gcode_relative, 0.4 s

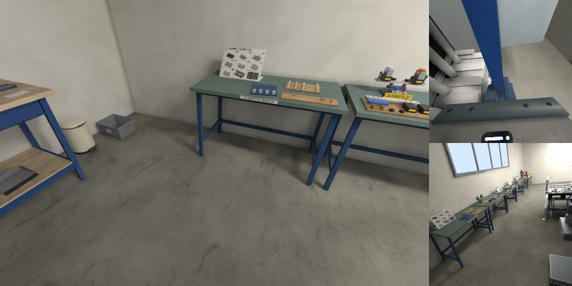R -566 67 157, -84 55 -2, -1 1 100, 14. Base. Camera 201 -458 569, 77 28 -57, 34 -94 0

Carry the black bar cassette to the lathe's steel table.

G91 G1 X6.4 Y56.1 Z-0.3 A0.1 B0.3 C-4.7 S0.0
